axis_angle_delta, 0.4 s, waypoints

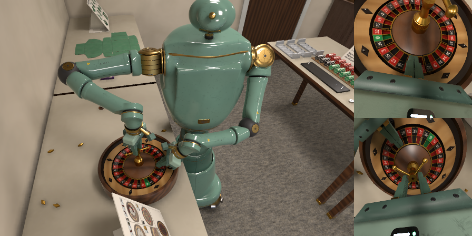R 292 -320 994, 0 0 -100, 89 -45 0, 27. L 306 -229 893, -10 -66 -75, -99 15 -1, 0. Base. Camera 913 -245 1754, -72 11 -68, 12 99 3

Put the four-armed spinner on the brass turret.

right position: 0.0 0.0 -0.6; gripper: 2.1
left gripper: 0.0
base: 0.0 0.0 0.0
